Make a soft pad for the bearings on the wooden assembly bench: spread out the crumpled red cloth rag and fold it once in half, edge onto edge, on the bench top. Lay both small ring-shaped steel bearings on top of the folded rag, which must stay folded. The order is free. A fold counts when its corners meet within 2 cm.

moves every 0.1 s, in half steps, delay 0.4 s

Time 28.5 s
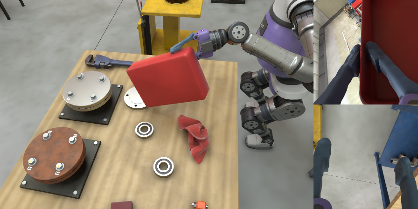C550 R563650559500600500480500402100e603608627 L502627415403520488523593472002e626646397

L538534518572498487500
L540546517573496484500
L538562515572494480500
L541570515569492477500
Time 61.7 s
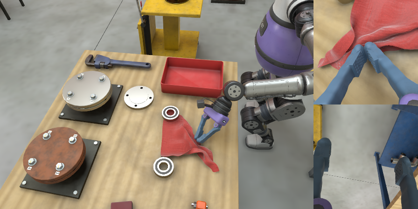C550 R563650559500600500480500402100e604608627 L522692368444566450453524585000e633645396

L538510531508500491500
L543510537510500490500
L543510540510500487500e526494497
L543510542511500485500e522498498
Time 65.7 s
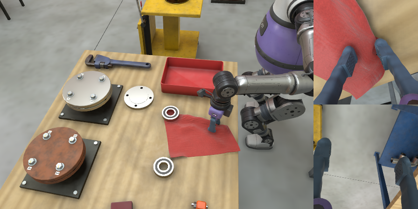C550 R563650559500600500480500402100e604608627 L540695386495600497551505586039e622648398

L490510485500500500516
L490510485e488498502
L490510485499500498515e487496506
L492512484
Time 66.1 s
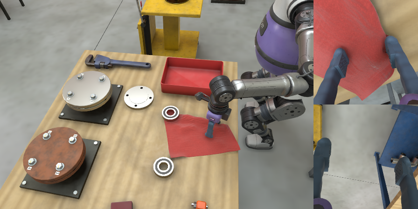C550 R563650559500600500480500402100e604608627 L539695383498600501551500586067e617650400

L491508486
L494494489500500500500
L498474494500498500494
L500446503497496503500
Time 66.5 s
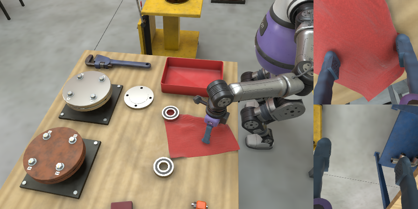C550 R563650559500600500480500402100e604608627 L537696380499600503551498586096e613650402

L505424512494494508473
L511418522489486515500
L516422528484480521473
L518426534482478522500
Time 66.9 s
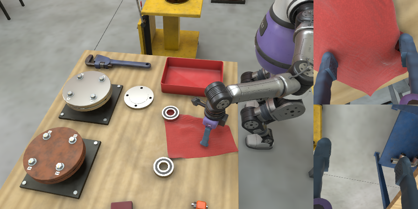C550 R562650559500600500480500402100e603608627 L536692378499600502551498586097e611649402

L517434533484478521484
L513452525487482516500
L508470516493488511500
L502486509497494505500
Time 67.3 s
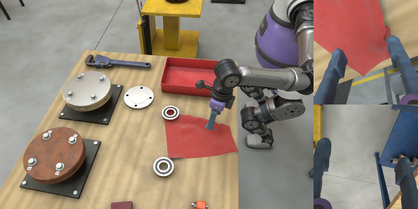C550 R563650559500600500480500402100e603608627 L538677383489599493542511590056e619647399

L500496503
hold
hold
L496516501506502492500
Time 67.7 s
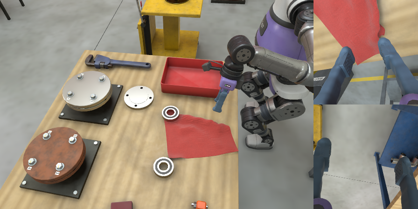C550 R563650559500600500480500402100e603608627 L541665388478596481527525593040e626645397

L491534505511504485503
L485556507518506478503
L484570506522506474503
L485576504519506476500
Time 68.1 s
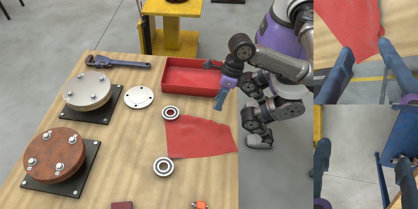C550 R563650559500600500480500402100e604608627 L541665389477595480526525593040e626645397

L490572503513504484500
L495566504506502492500
L500560500
L502546499
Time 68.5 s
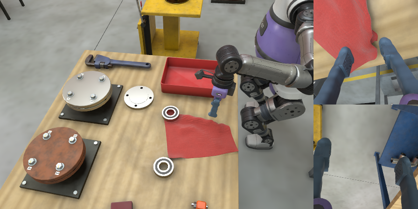C550 R563650559500600500480500402100e604608627 L538676390492600494532508594043e618647400

L500530500498500501460
L500514500500500500460
L500504500500500500460
hold
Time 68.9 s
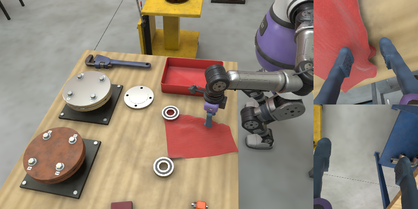C550 R563650559500600500480500402100e604608627 L537691390500600500535500594043e615650401

hold
hold
hold
hold
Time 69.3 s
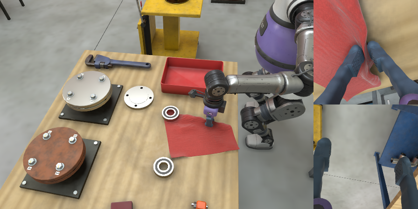C550 R563650559500600500480500402100e603608627 L537695390500600500535500594002e615650401

hold
hold
L500502500
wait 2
L499486496500504500500
L495472491500510500500
L490462485500516500500
L486456480500522500500
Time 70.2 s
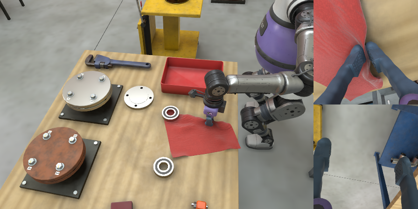C550 R563650559500600500480500402100e603608627 L537695390500600500535500594002e616650401

L481458474500526500500
L479464471500526500500
L482472476500522500500
L488478482498516501500
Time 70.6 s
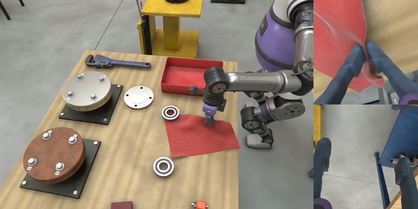C550 R563650559500600500480500402100e603608627 L535689388500600500543500590002e613650402

L492488491498508501500
hold
hold
L502500499
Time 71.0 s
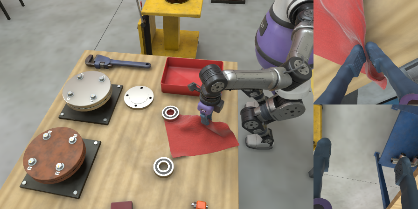C550 R562650559500600500480500402100e604608627 L531681382500600501559499581002e605649406

hold
hold
L488502489508504509500
L477504475512506518500
L470510470511508519500
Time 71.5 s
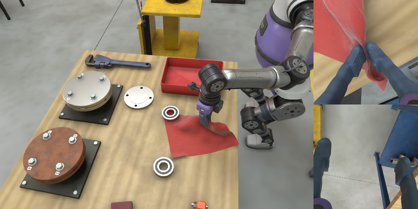C550 R563650559500600500480500402100e604608627 L531681382500600500560500580002e603648407

L467516470503508519500
L469524471488506510500
L473530473477506504500
L477530478473504499500
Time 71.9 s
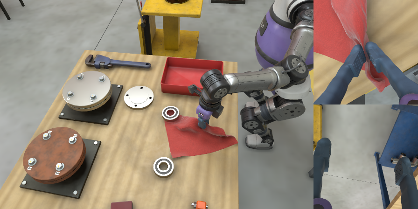C550 R563650559500600500480500402100e603608627 L527681378492599507563500578002e602648407

L483524483476502499500
L490514490486502499500
hold
hold
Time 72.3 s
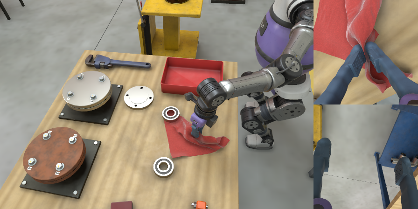C550 R563650559500600500480500402100e603608627 L521687372486599497567512574002e598648410

hold
hold
hold
L496504495495500504500
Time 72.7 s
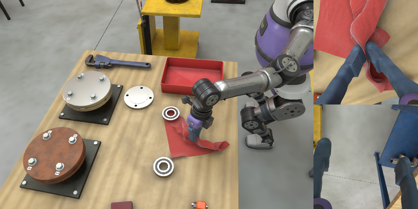C550 R563650559500600500480500402100e603608627 L519690370487598489567517572002e597649411

L492510491494500508500
L490512490495500507500
L490510490495500507520
L491504492
L494500492
L493498495
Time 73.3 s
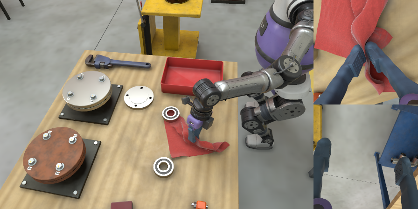C550 R563650559500600500480500402100e603608627 L518691369484598486567521571002e599650410

L493494495
L492478494495500504500
L495458494492500509500
L505434503494500508500
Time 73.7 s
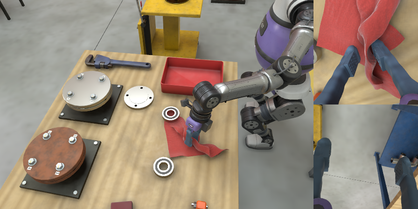C550 R563650559500600500480500402100e603608627 L516692367481597484566524571022e598651410

L517424517500500500511
L539442541514504483500
L557468557526510468518
L552488550526510466500
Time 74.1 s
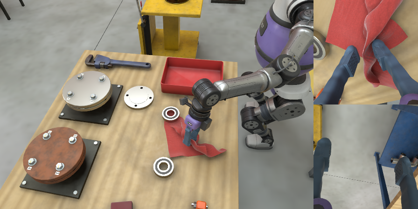C550 R562650559500600500480500402100e603608627 L515687366478596481565529570023e598649410

L538498536520506473500
L519502520511504485500
hold
hold
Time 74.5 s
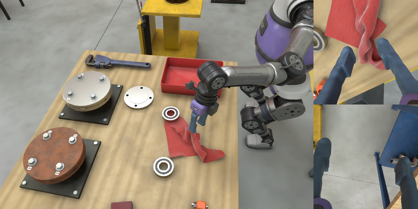C550 R563650559500600500480500402100e603608627 L523674374488599490570516570040e599645409

hold
L502510499506488511497
L500522497514476520494
L501530492520466530500
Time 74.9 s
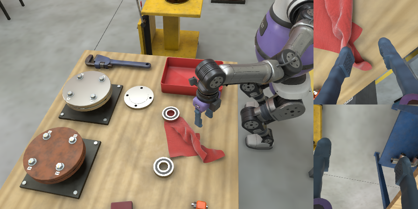C550 R563650559500600500480500402100e603608627 L528674379500600500574500568041e597644411

L498534491525458539495
L498534491527456542500
L492534494529456541500
L476546496521462532500
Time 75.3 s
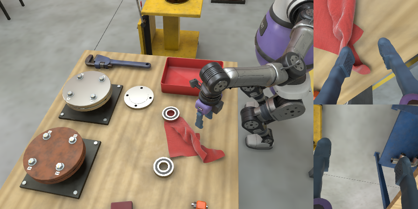C550 R563650559500600500480500402100e603608627 L528676379493600504567502574035e601646408

L463556499512472521500
L472552500505486512500
L492540499501496504470
L502522499
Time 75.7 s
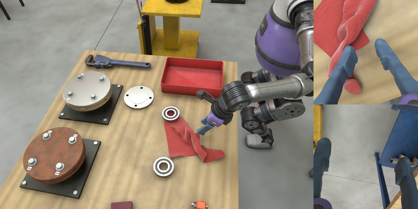C550 R563650559500600500480500402100e603608627 L527684377461591515539502592030e622648398

hold
hold
hold
hold
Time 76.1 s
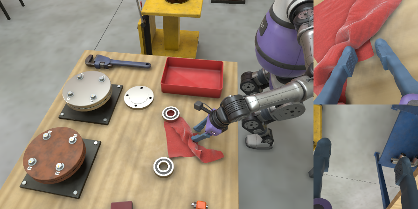C550 R563650559500600500480500402100e603608627 L522694377450585514527500596030e624648398

L498508501
hold
L500508500
L500510500
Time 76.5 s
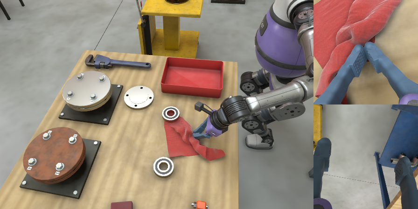C550 R563650559500600500480500402100e603608627 L522695377449585514527500596000e625648397

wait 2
L509512508499500496500
L520512517
L529512523499502493500
L533512524498502491500
L536512528498500488500e528488493
L540512529497500487500e529494494
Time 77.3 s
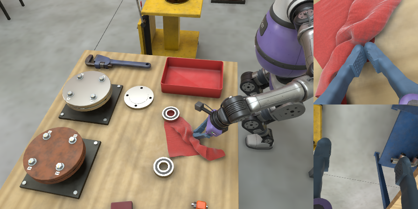C550 R563650559500600500480500402100e603608627 L523695377450585514526500596000e625647397

L541512531497502487500e529488497
L541512531497502487500e526488497
L537512526498502488500e522490498
L528512521500500490500e513488500
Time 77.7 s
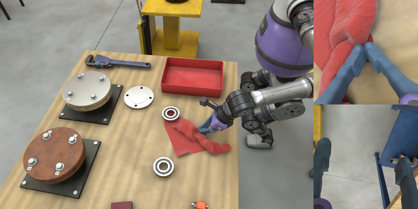C550 R563650559500600500480500402100e603608627 L529695382454588512526501596000e632643396

L516512510e506492501
L507510505
hold
L503510500
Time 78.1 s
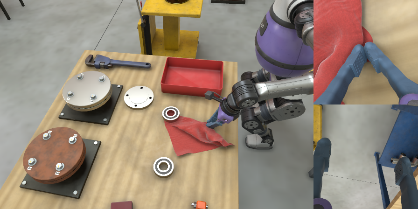C550 R563650559500600500480500402100e603608627 L537695388460591510527501596000e638641395

L503510500500502497500
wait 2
L501508494493500501514
L500506487486500501528
L497506481
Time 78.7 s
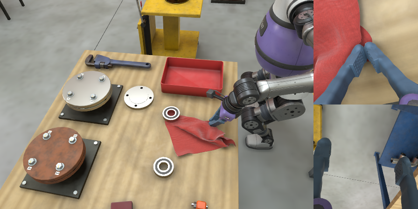C550 R563650559500600500480500402100e604608627 L539695390462592510527500596000e639640395

L497504481500500500540
L499508486505502496526
L496512485502502496517
L496512483500500497500
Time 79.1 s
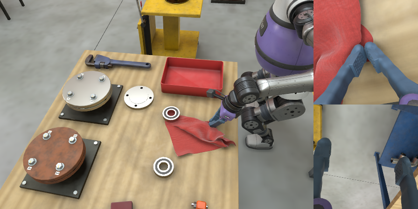C550 R563650559500600500480500402100e604608627 L539695388461592505527506596006e640639395

L496512485502500499517
L496512483
L496512485499502498516
L494512484
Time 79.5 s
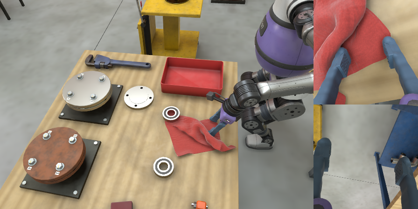C550 R563650559500600500480500402100e604608627 L538694385461592507527504596055e638640395

L494512484499500498515
L493512482
L494512484
L495512488
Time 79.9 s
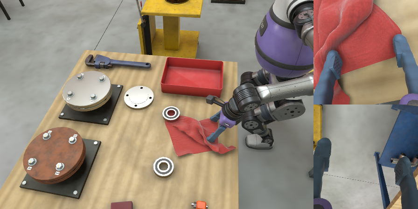C550 R563650559500600500480500402100e604608627 L537695381462592509527502596084e637641395

hold
L499512496
hold
hold
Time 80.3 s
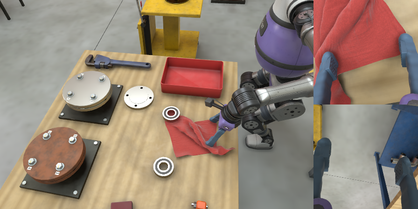C550 R563650559500600500480500402100e604608627 L536695379462592509526502596096e635642396

L504506502486500501500
L509500508477502504500
L521502522481502503500
L531506531
L536508537e541482500
L538508539497502500500
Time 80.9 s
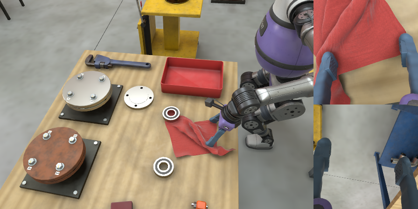C550 R563650559500600500480500402100e604608627 L536694379461592505526506596097e636642395

L536504537
L532494533
L515462521
L492430509
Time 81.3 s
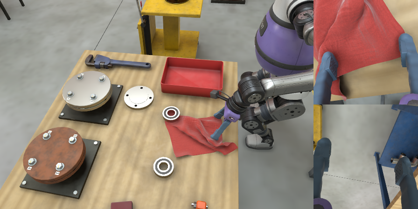C550 R563650559500600500480500402100e604608627 L542693385459591499526513596097e644637395

L459426503
L428438500500498500500
L409456503501488502500
L400470510505478503500
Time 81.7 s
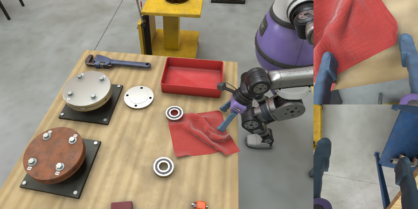C550 R563650559500600500480500402100e603608627 L548690391459591498527514595097e650633396

L398484525508462506500
L397498533510448510500
L403506536510444512500e403536536
L410506536509446511500
